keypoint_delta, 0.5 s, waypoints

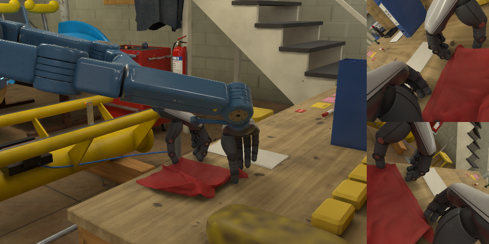R 154 463 1073, 11 99 2, 13 -4 99, 68, tips 22 19 176, 29 109 178, 6 108 178, -18 109 173, -39 112 156. L 11 465 1188, 0 100 0, -94 0 -33, 66, tips 21 -24 175, 29 -109 177, 6 -114 177, -18 -110 173, -39 -113 155. Camera 1345, 0 28 96, 100 1 0

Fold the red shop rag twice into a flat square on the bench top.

R504502497500501504499501496t499503501i500500500m500500500r500500500l500500500 L499505502524500510477499493t501487500i501509501m500510500r500510500l500510500
